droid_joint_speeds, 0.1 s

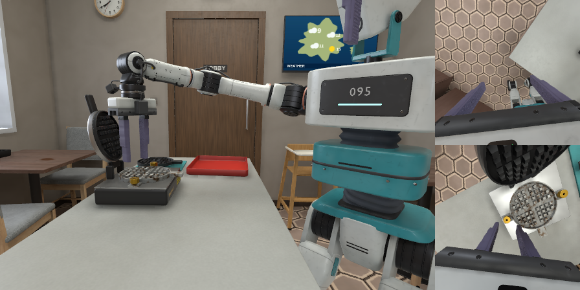R joints 110 53 -107 62 -79 94 -95, 543 -453 149, 0 0 -100, -97 -23 0, 49. L joints 130 21 -95 62 -60 115 -134, 475 157 387, 0 0 -100, 0 -100 0, 128. Torso joints 333. Base. Camera 829 217 290, -67 -73 -15, -74 67 1

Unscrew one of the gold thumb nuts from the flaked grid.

[-0.03, 0.00, -0.01, 0.00, -0.01, -0.03, 0.36, 0.62, 0.00, 0.00, 0.00, 0.00, 0.00, 0.00, 0.00, 0.00, 0.000, 0.000, 0.000, 0.00]
